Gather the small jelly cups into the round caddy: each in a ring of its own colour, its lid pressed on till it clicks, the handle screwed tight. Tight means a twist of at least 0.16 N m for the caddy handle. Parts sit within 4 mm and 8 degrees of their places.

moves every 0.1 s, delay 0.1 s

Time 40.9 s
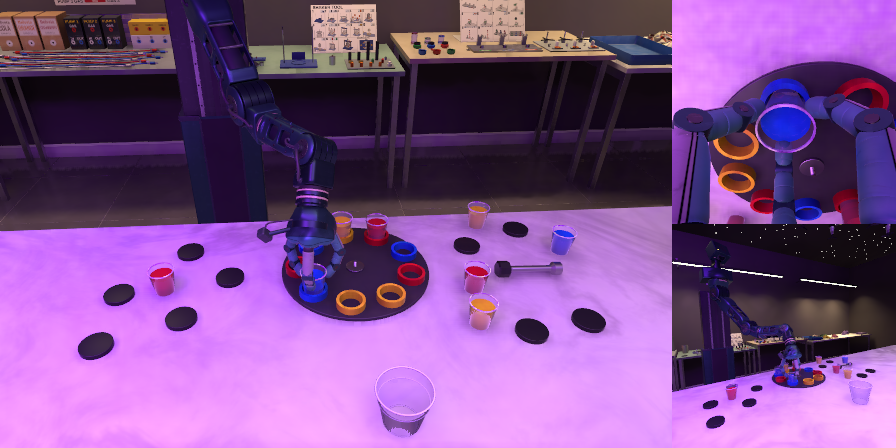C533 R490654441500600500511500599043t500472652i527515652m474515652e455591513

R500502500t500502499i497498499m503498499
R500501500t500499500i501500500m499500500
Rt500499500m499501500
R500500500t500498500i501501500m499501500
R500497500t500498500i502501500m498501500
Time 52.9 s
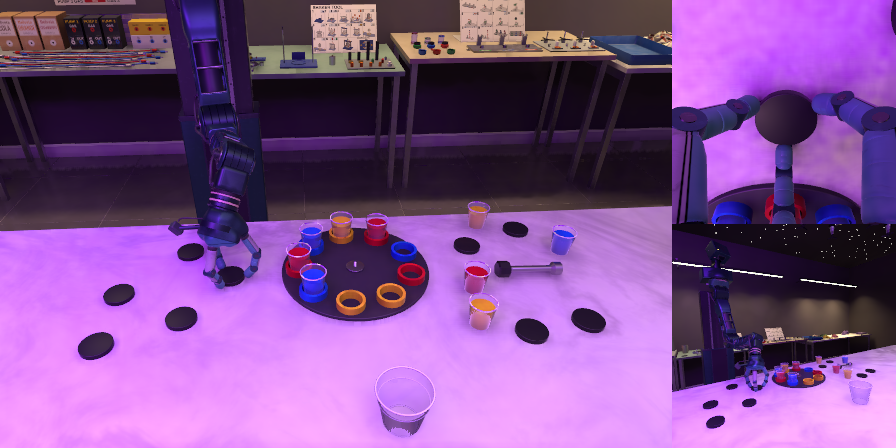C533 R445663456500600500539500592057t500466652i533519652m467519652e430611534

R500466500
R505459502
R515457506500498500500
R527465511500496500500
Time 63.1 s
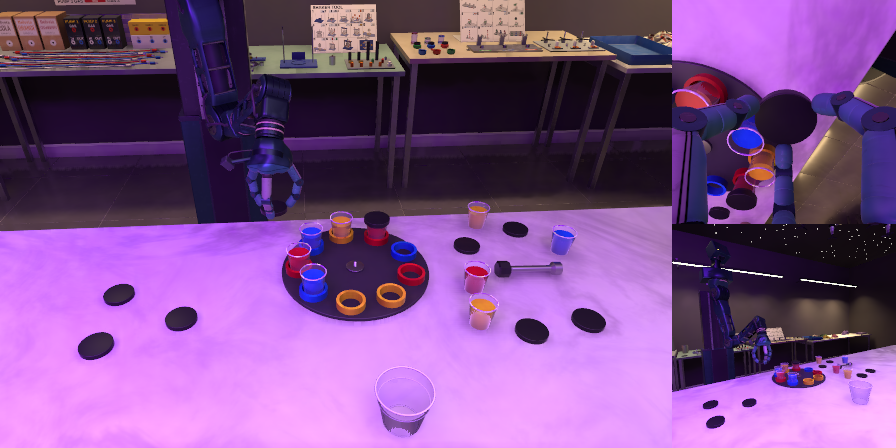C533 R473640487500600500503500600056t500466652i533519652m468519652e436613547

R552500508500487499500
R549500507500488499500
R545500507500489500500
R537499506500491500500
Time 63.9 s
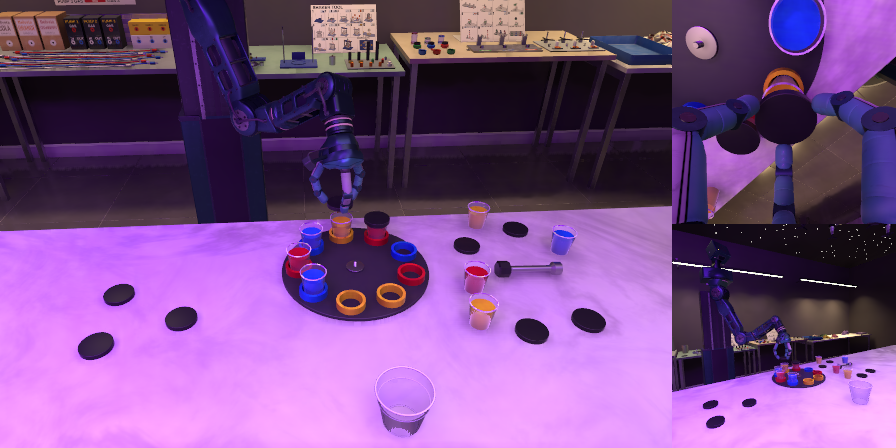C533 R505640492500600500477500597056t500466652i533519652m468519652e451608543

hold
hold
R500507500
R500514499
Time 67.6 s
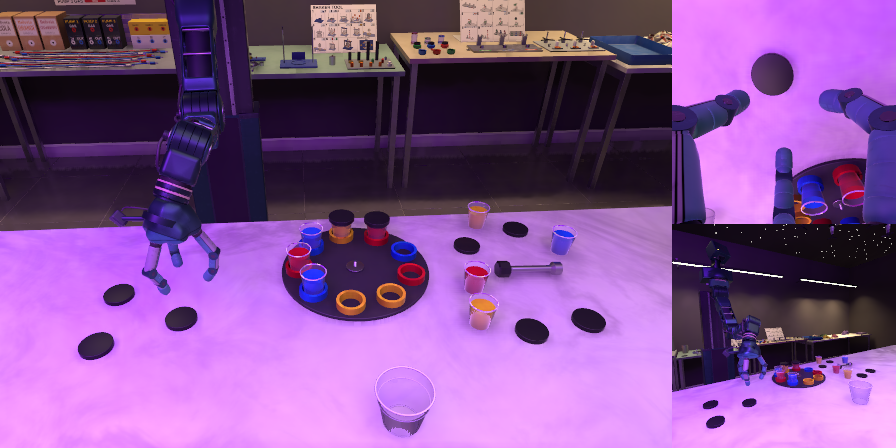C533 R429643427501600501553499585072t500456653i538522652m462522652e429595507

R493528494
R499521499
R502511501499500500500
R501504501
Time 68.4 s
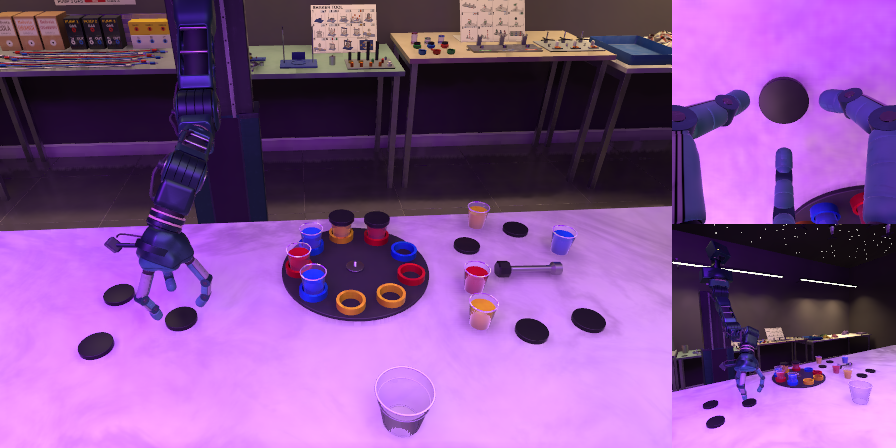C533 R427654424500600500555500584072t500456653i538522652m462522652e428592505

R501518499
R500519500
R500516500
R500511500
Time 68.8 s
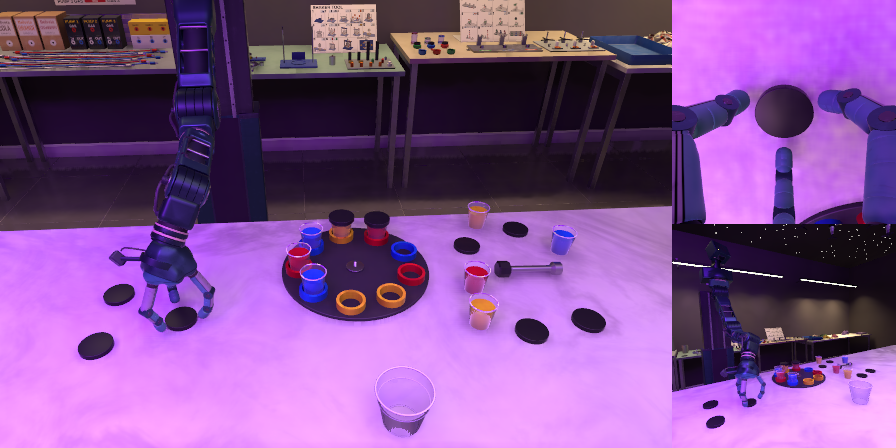C533 R427662424500600500555500584071t500456653i538522652m462522653e428591503

R500505500
hold
hold
Rt500506500i496498500m504498500
hold
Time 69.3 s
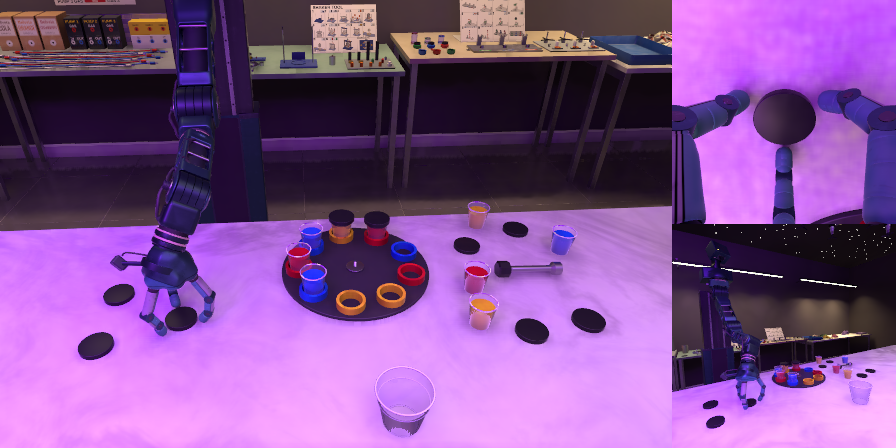C533 R427664424500600500555500584071t500456653i538522652m462522652e428590502

Rt500506500m504498500
Rt500506500i496498500m504497500
Rt500506500i496498500m504497500
Rt500506500i496498500m504497500
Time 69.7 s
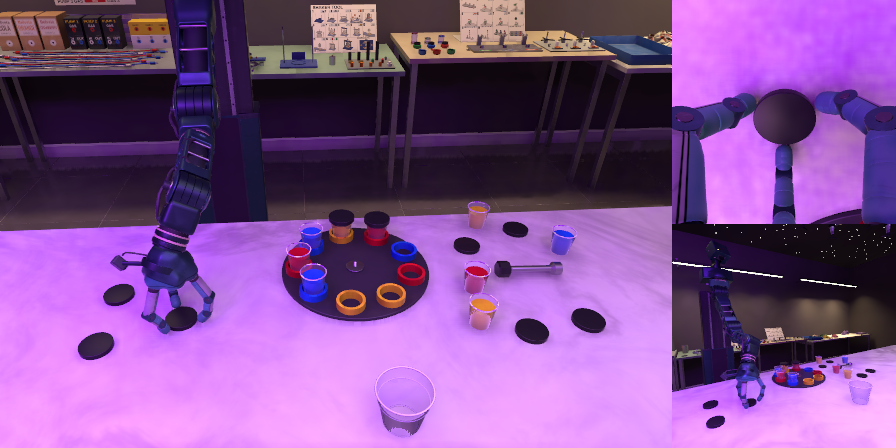C533 R427664424500600500555500584061t500464653i535520652m466520653e428590502

Rt500501500i496498500m501499500
Rt500503499m503498499
R500501500t500504499i496498499m504498499
hold
R500496500
R500488500t500503499
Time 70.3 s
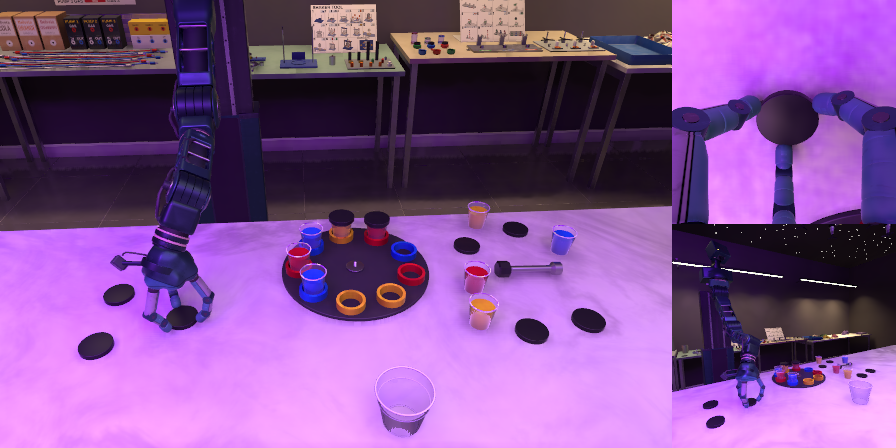C533 R427663424500600500555500584056t500467653i533519652m467519652e428591503

R500477500
R500466500
R505458503500499500500
R514456509500497500500
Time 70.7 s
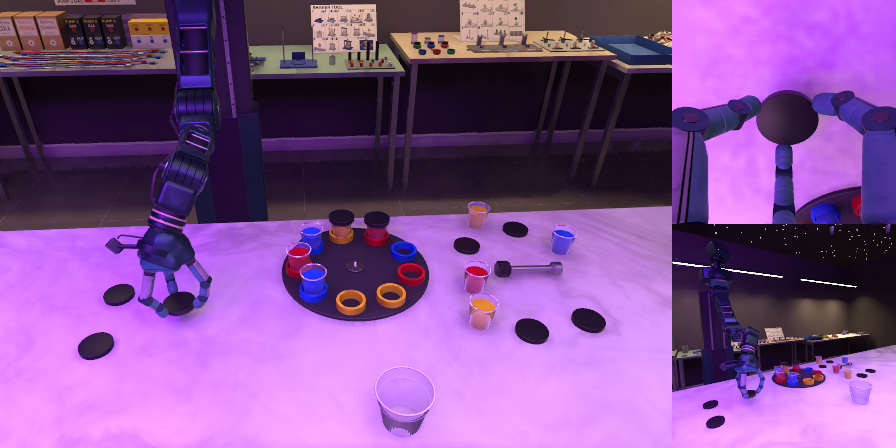C533 R427652424500600499555500584056t500467653i533519652m467519652e428592504

R526466517501495500500
R537480524501492500500
R543493529501490500500
R545498530501489500500
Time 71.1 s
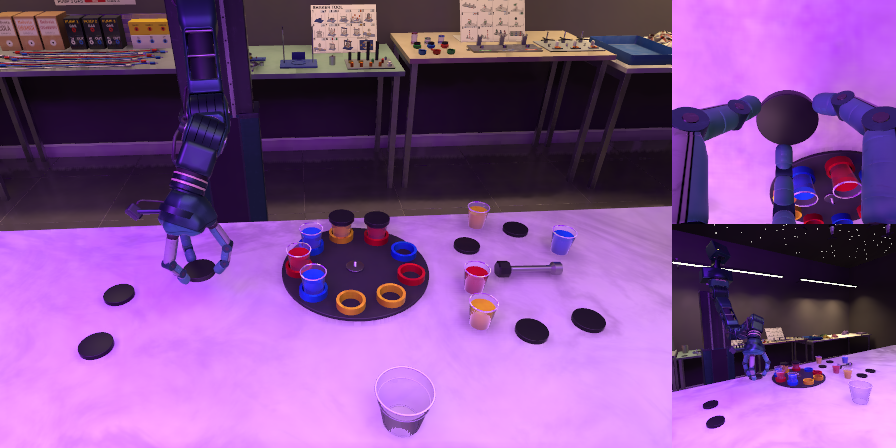C533 R442640434500600499545500589056t500467653i533519652m467519652e434598512

R545500530501489500500
R545500529500488500500
R545501529500488500500
R545500529501488500500
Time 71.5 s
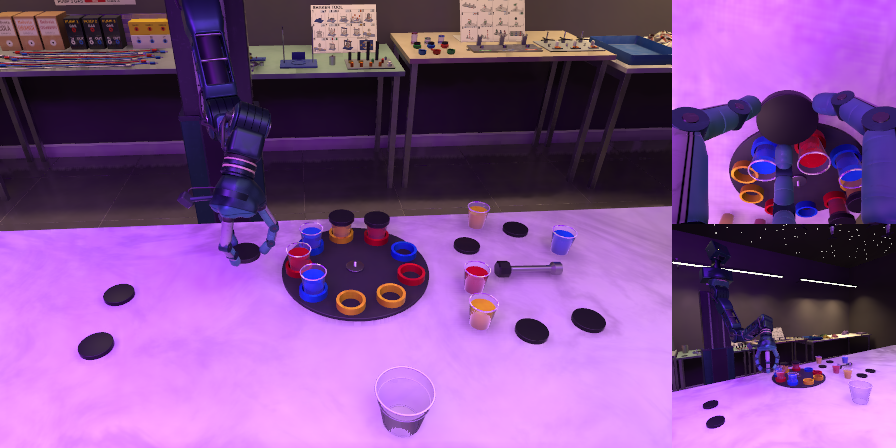C533 R459640445500600499530501595056t500467653i533519652m467519652e439602519

R543500528501488499500
R539500526501489499500
R531500521500491500500
R523500515500494500500
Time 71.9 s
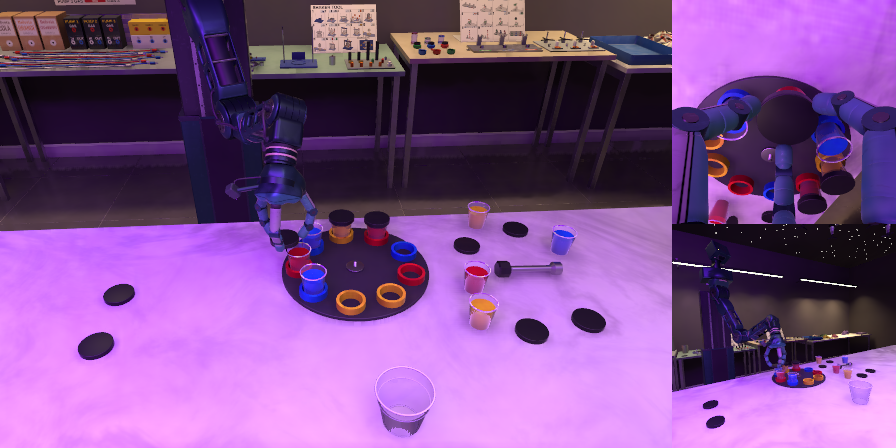C533 R478640458500600499513501599056t500467653i533519652m467519652e445604527

R514500509501496499500
R506500504
hold
hold
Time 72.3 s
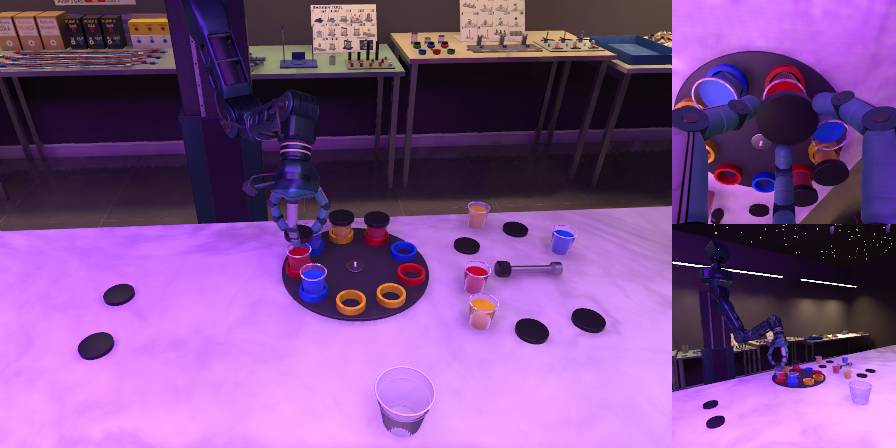C533 R482640460500600500509500600056t500467653i533519652m467519652e447604528

hold
R499507499
R498514498
R498518498
R499518499
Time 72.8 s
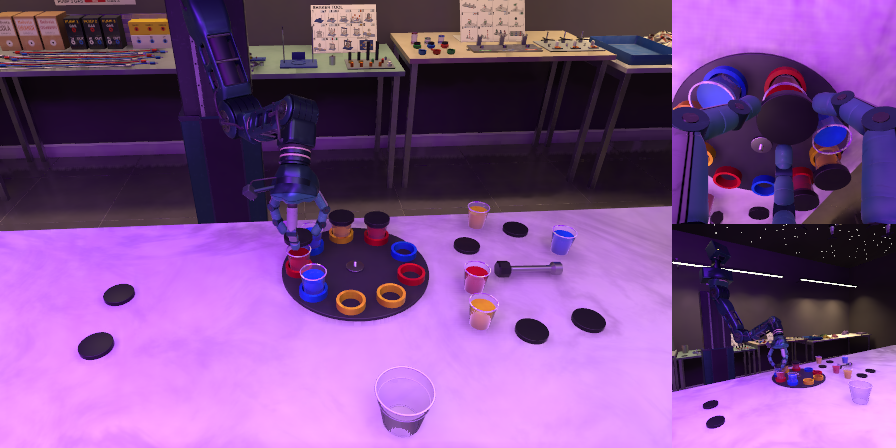C533 R482643460500600500509499600056t500467653i533519652m467519652e446604528

R500515500
R500510500
R500505500
hold
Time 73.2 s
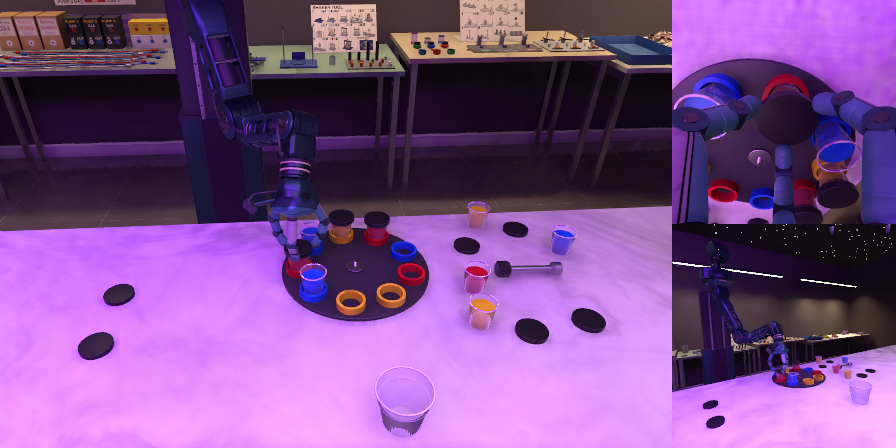C533 R482649460500600501509499600056t500467653i533519652m467519652e445605529

R500501500
hold
Rt500502499i497499499m503499499
R500500500t500501500i499500500m501500500
R500499500t500499500i501500500m499500500
Rt500499500i501501500m499501500
R500497500t500498500i502501500m498501500
R499489500t500497500i502501500m498501500
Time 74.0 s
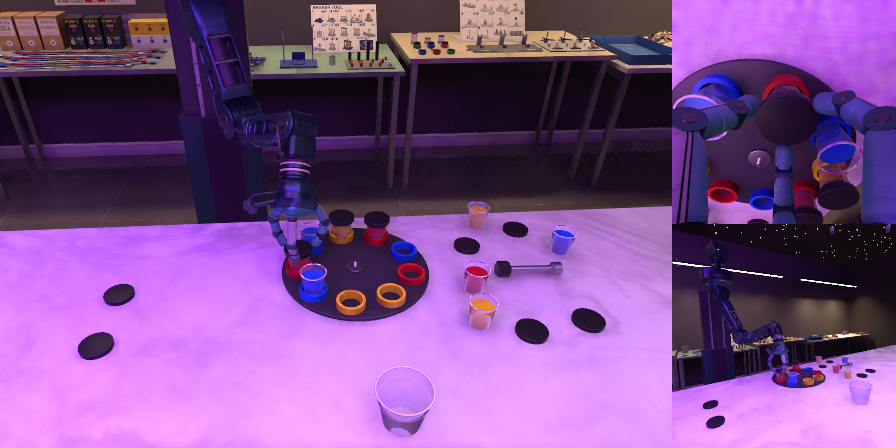C533 R481649460500600500509499600059t500466653i534520652m466520653e445605529

R495480499499501500500t500493500i505503500m495503500
R481479496500505500500t500491500i505503500m495503500
R466483493500508500500i503502500m497502500
R455490491500510500500
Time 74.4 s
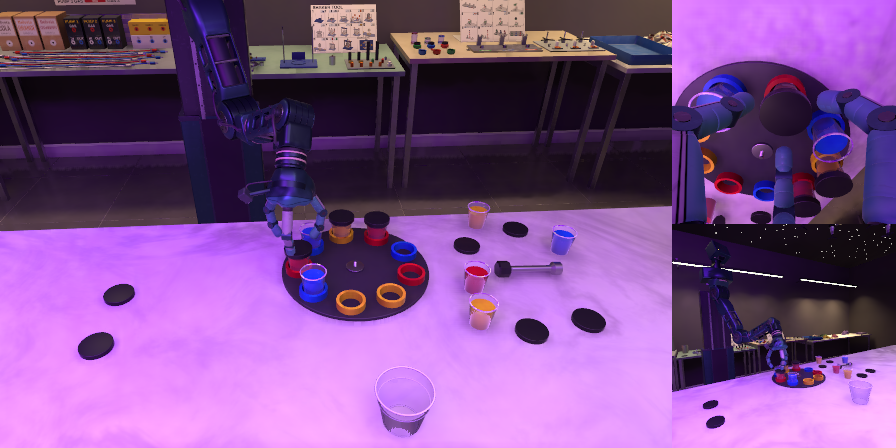C533 R476642459501600500514500599071t500458653i539522652m462522653e443605528

R450496490500512501500
R448499490501513501500i499500500
R448500490500513500500
R448501490500513500500
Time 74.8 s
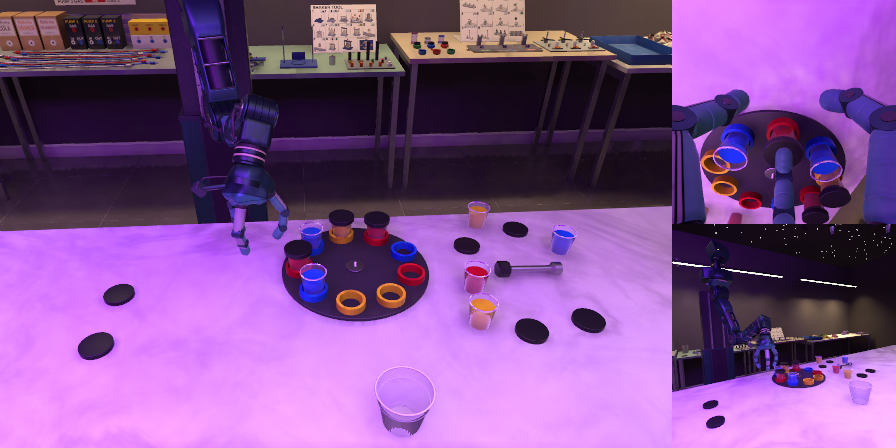C533 R457640455500600500529500596073t500456653i539522652m461522653e437607527

R449501490500514501500
R449499489500514501500
R448499489500513501500
R448500490500513501500
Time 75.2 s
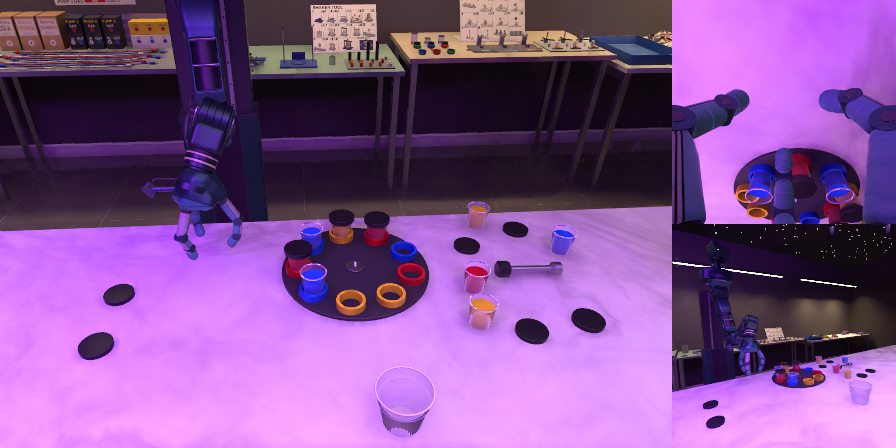C533 R435640451501600500548500588072t500456653i538522652m461522653e429607525

R449500490500513501500
R449500490500512500500
R449501490500512500500
R449504490500512501500
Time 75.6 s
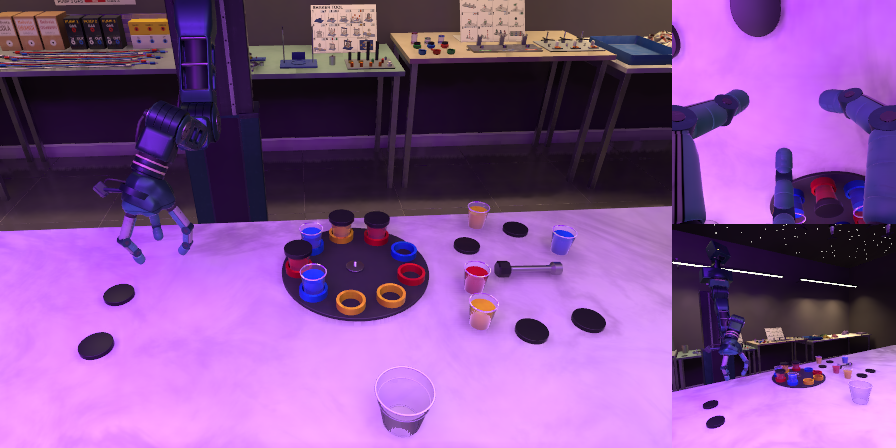C533 R413640446501600500564499577072t500456653i538522652m461522653e421605521

R452509490499511501500
R464521493499508501500
R479530496500505501500
R491528499
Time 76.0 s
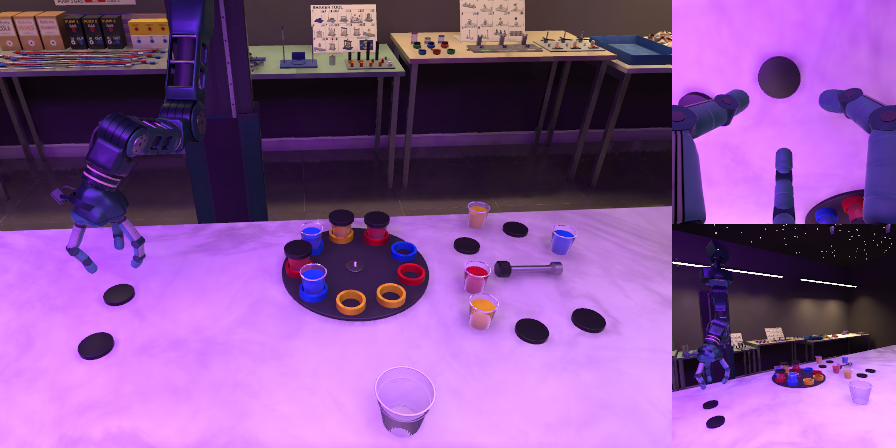C533 R392646442500600500576500565072t500456653i538522652m461522653e414603517

R498521500
R500512500499500500500
hold
hold
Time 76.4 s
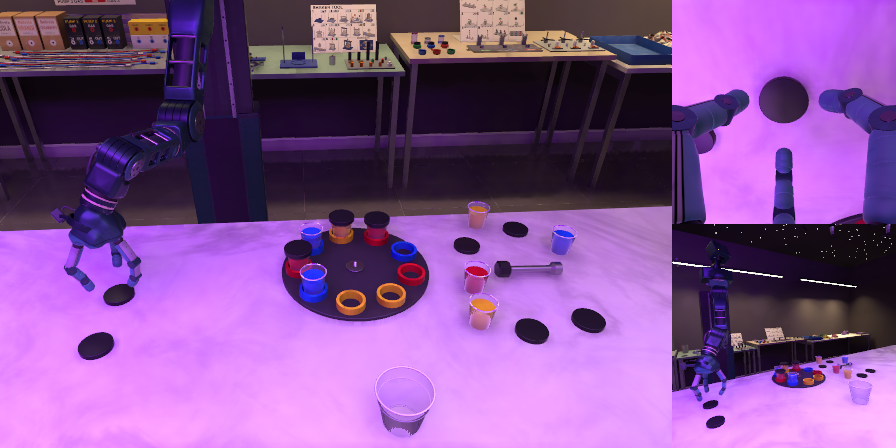C533 R390654442500600500576500565072t500456653i538522652m461522653e413603518

hold
R501507500t500501500m501499500
R502514500
R502518501
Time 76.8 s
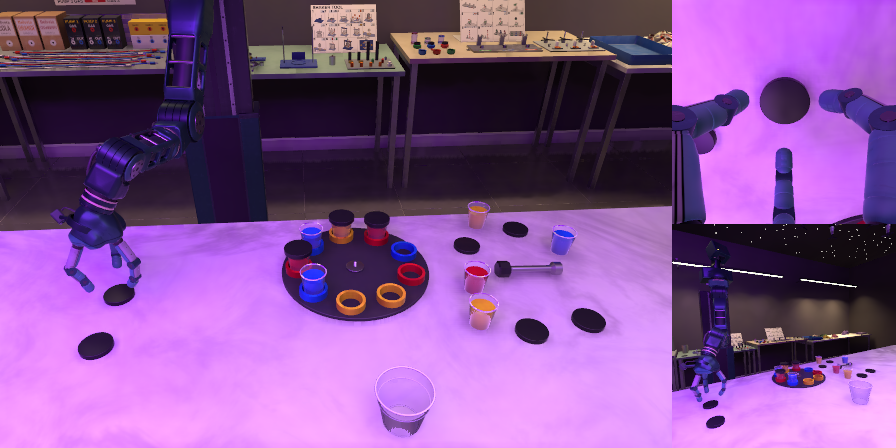C533 R390655442500600500576500565072t500456653i538522652m461522653e413603518

R501519500
R500516500
R500510500
R500505500
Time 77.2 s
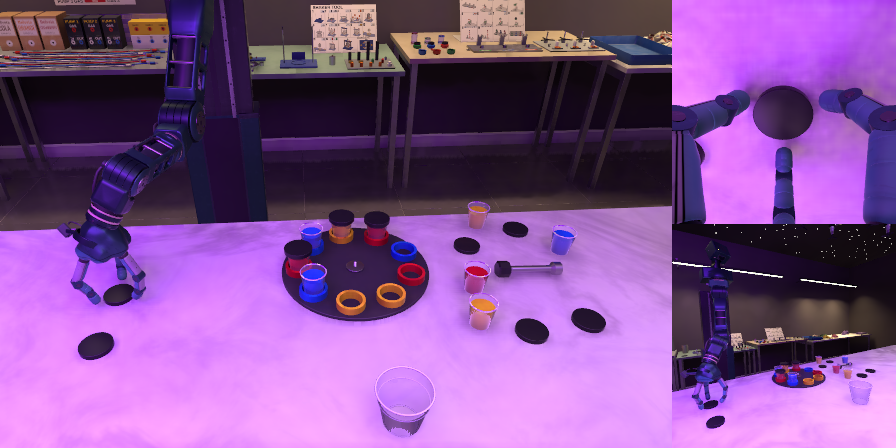C533 R391663442500600500576500565071t500456653i538522652m462522653e414603519

R500502500
Ri499499500
hold
Rt500503500i498499500m503499500
Rt500506500i496498500m504497500
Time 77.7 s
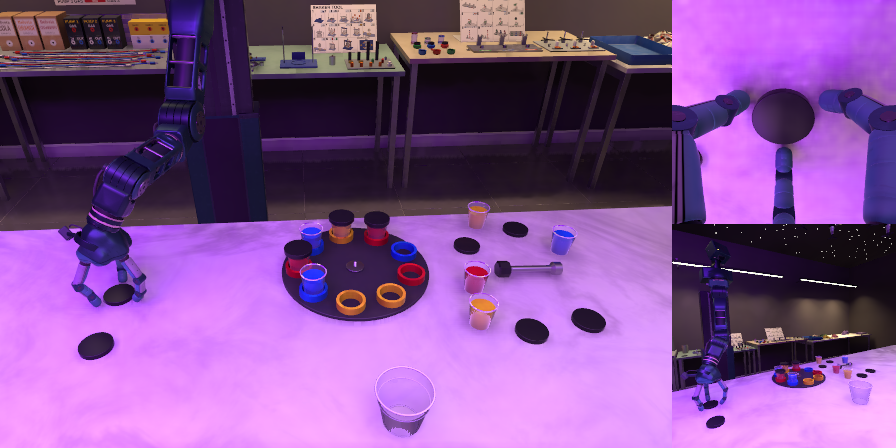C533 R391664442500600500576500565071t500457653i538522652m462522652e414603519

R500500500
Rt500506500i496498500m504497500
Rt500506500i496498500m504497500
Rt500506500i496498500m504497500
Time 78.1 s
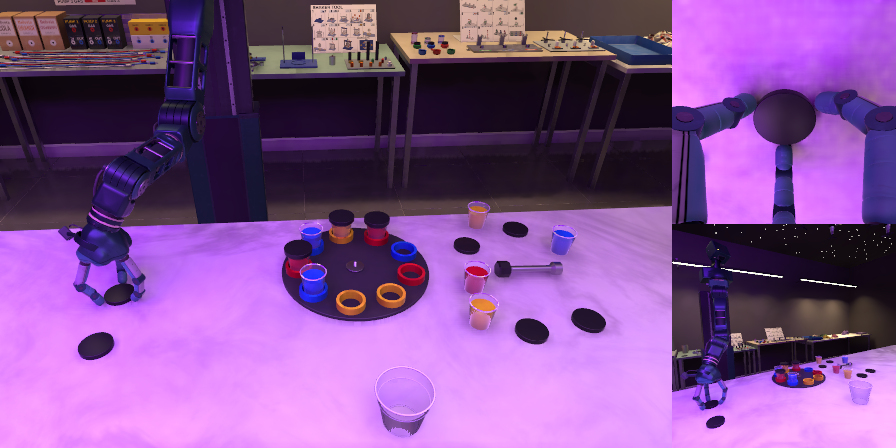C533 R391664442500600500576500565060t500464653i535520652m466519653e414603519

Rt500506500i496498500m504497500
Rt500503499i498499499m503498499
R500499500t500503499i496498499m504498499
R500492500
R500482500t500503499
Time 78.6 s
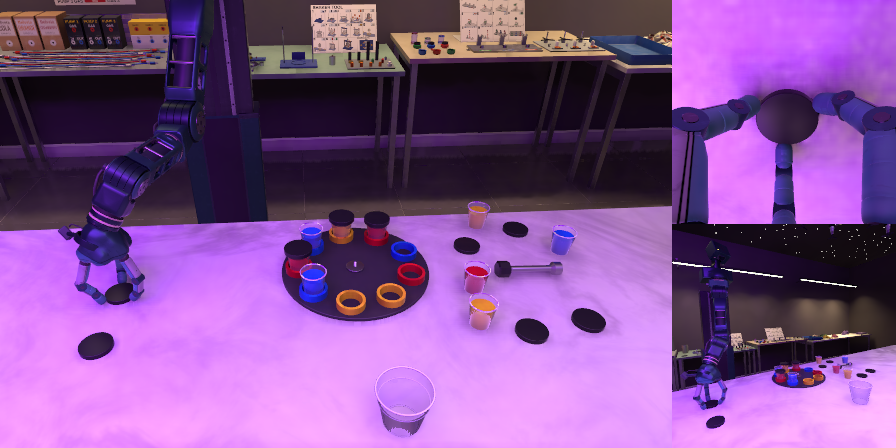C533 R391663442500600500576500565056t500467653i533519652m468518653e414604519

R500469500
R503460501
R512456505500497500500
R524460510500493500500
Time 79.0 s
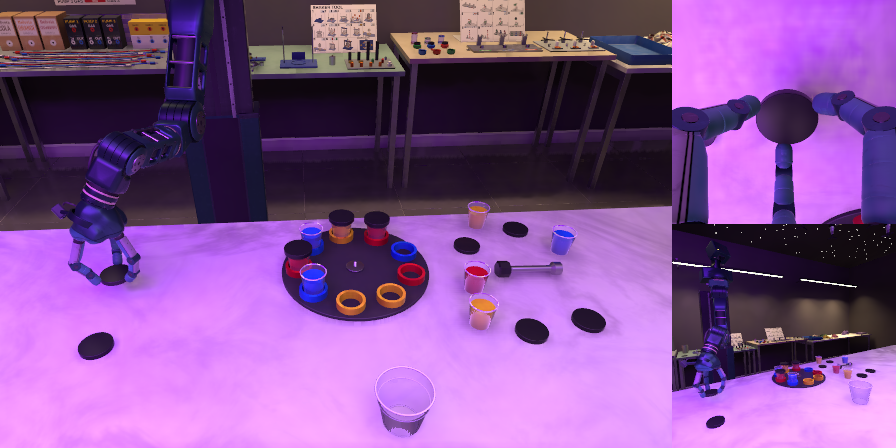C533 R392649442500600499576500565056t500467653i533519652m468518653e414603519

R538474515501489500500
R548489519501486500500
R551498520501485500500
R551500521501484500500
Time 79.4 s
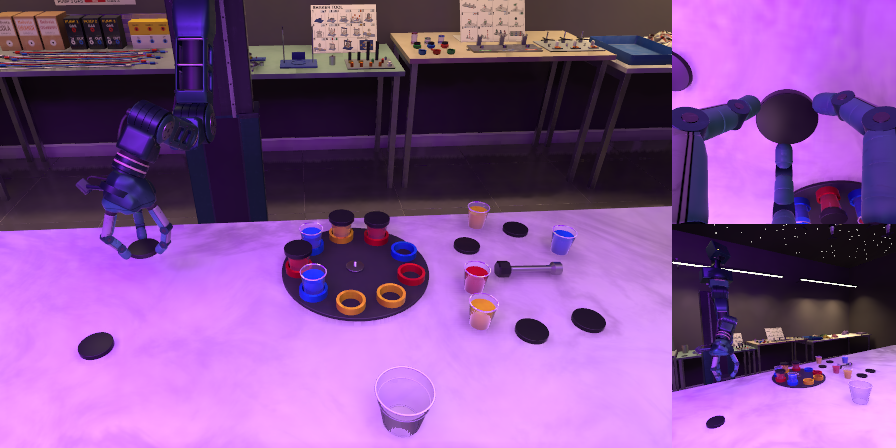C533 R412640450500600499561501579056t500467653i533519652m468518653e421607525

R552501520500484500500
R552501521500483500500
R551501520501483499500
R551500520501482499500
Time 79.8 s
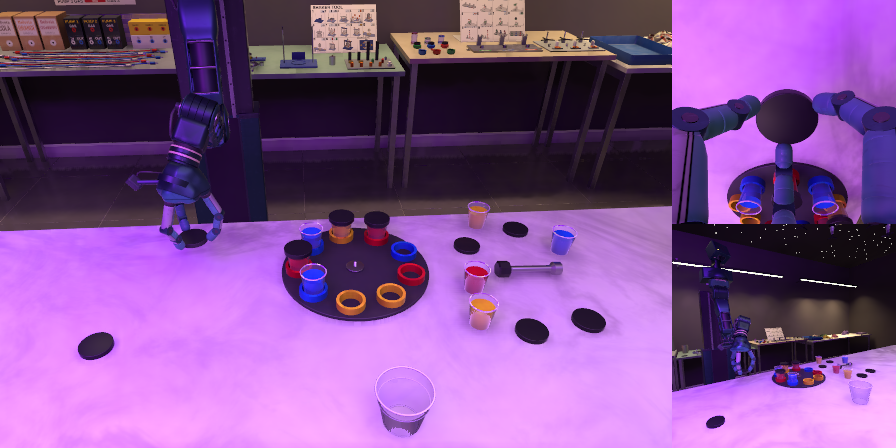C533 R434640459499600499540501592056t500467653i533519652m468518653e427611533

R551500520501482499500
R551501521501482500500
R551501521500482500500
R551500520500481499500
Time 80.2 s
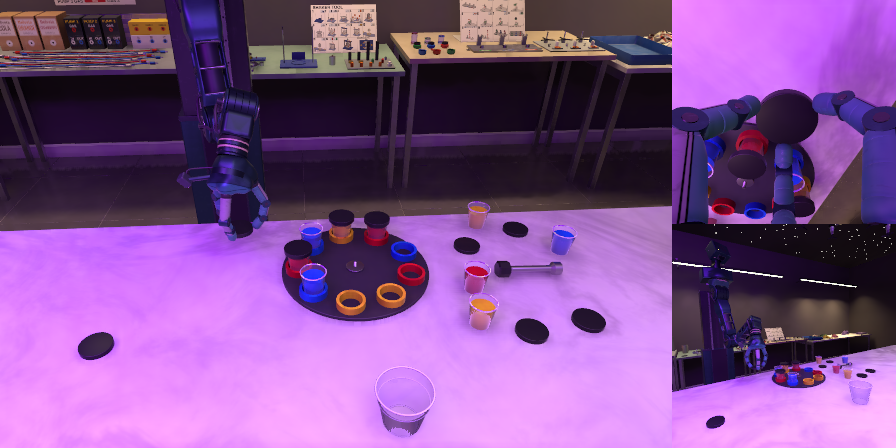C533 R453640467499600500517500599056t500467653i533519652m468518653e431612537

R551500520501481499500
R550500520501482499500
R547500518500484499500
R542500516500485499500
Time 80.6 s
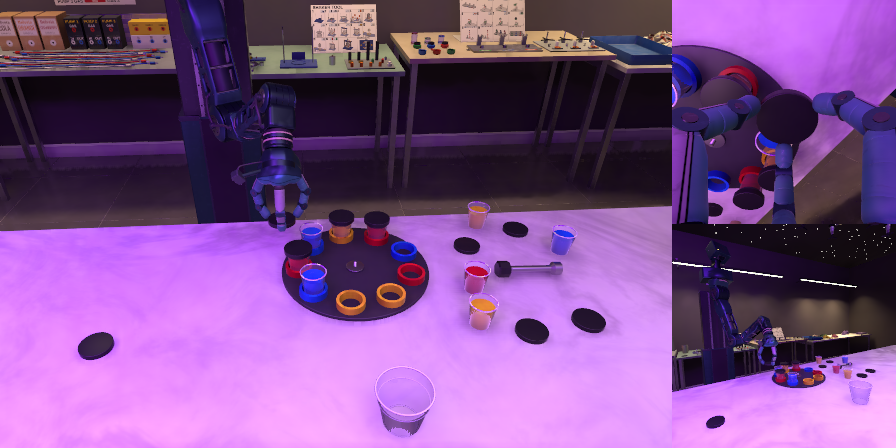C533 R475640476499600500490500599056t500467653i533519652m468518653e437611540

R532500513500488499500
R522500509500493499500
R511500504500496499500
R503500501
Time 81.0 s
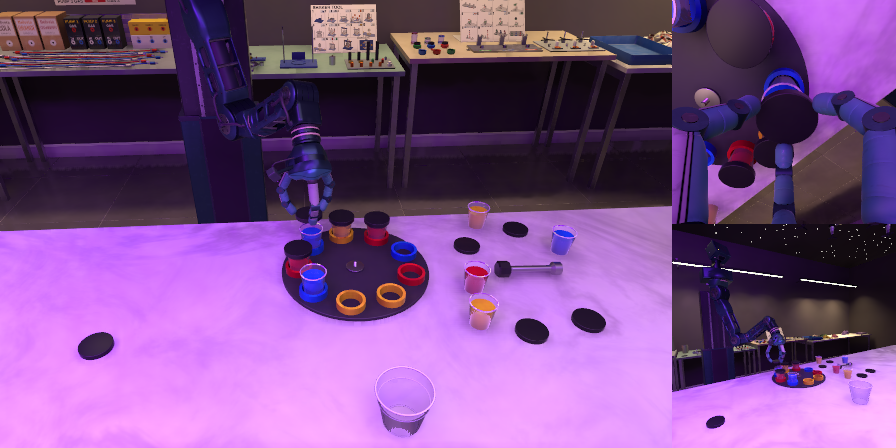C533 R488640481500600499475501597056t500467653i533519652m468518653e442611541

hold
hold
R500506499
R500513499
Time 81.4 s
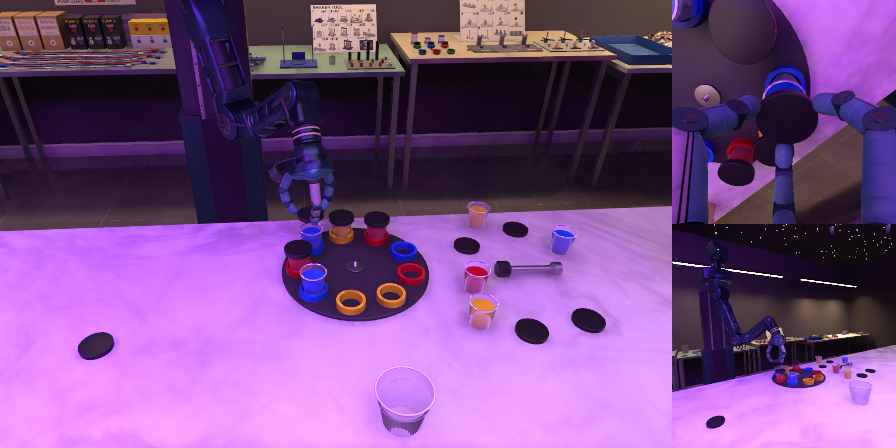C533 R488640480500600499474501596056t500467653i533519652m468518653e442611541

R500518499
R500518499
R500514499
R500510500
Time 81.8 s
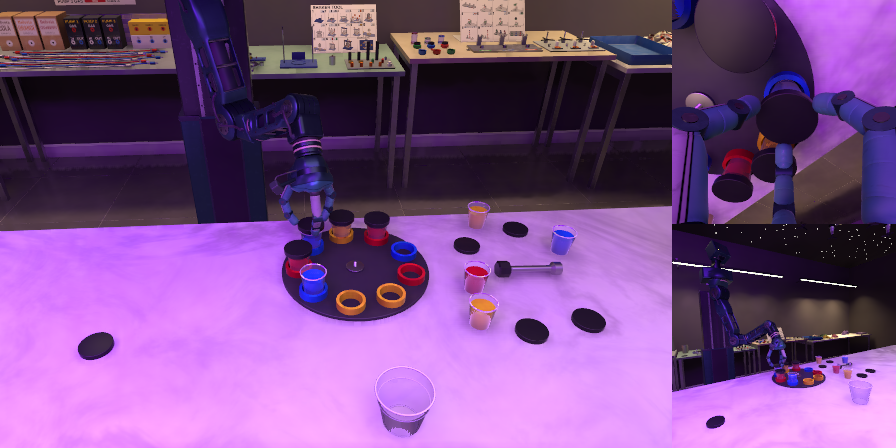C533 R488648480500600500474500597056t500467653i533519652m468518653e440611542

Ri496499499m504499499
Ri496499499m504499499
hold
R500501500
Rt500502499i497499499m503499499
R500500500t500501500i499500500m501500500
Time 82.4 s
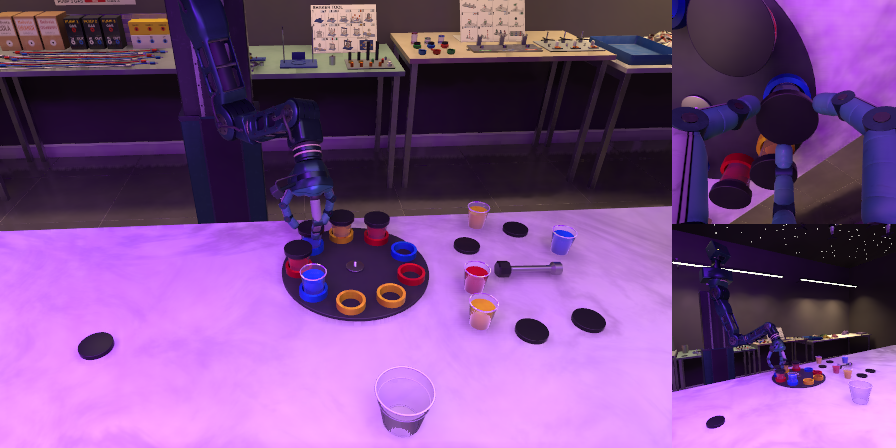C533 R488649480500600499474501597056t500466653i533519652m468518652e440612543

R500499500t500499500i501500500m499500500
R500498500t500499500i501501500m499501500
R500496500t500498500i502501500m498501500
R500488500t500497500i502501500m498501500
R500477500t500493500i505503500m495503500
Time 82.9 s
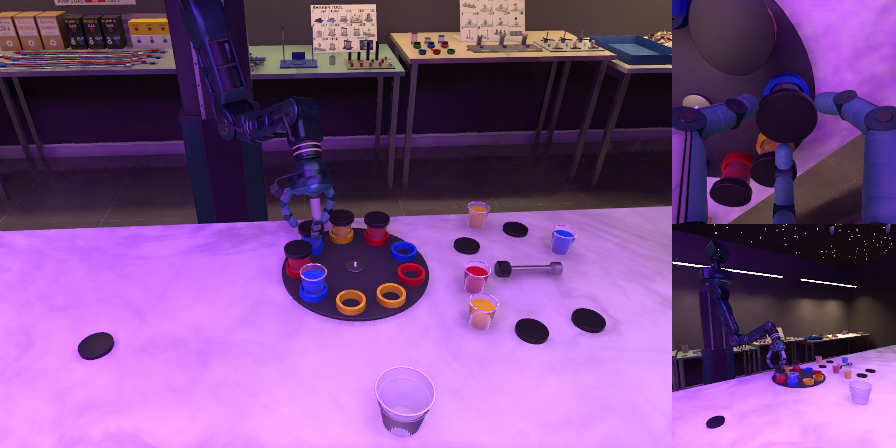C533 R488648480500600500474500597060t500464653i535520652m467519653e440612543

R499464499t500491500i505503500m495503500
R496457497501502501500i503502500
R485458488501505501500t500497499i500500501
R474465479500508500500
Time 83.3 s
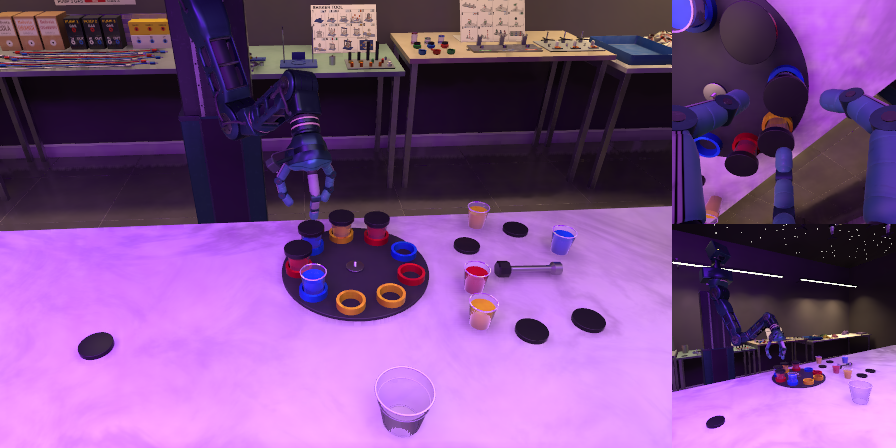C533 R487632479500600500476500597073t500456653i539523652m462522653e443609539

R464479472500510500500i499500500
R457492468501512500500
R455499466500513501500
R456500466500512501500
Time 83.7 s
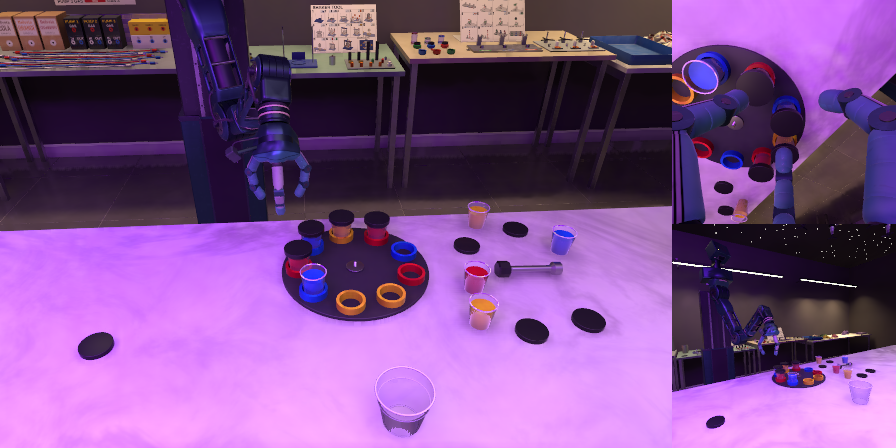C533 R470625467500600500492500600072t500455652i538522652m461522653e442607530

R456500466500512500500
R456500467500512500500
R456500466499511501500
R456500466499510501500
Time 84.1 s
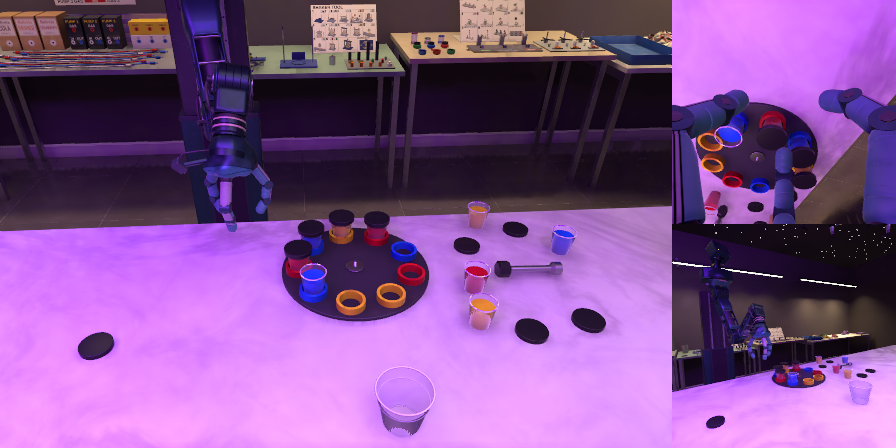C533 R451625452500600501510499600072t500455652i538522652m461522653e436604522

R456500466499510500500
R456500467499510500500
R456500467499509501500
R456499467500508501500
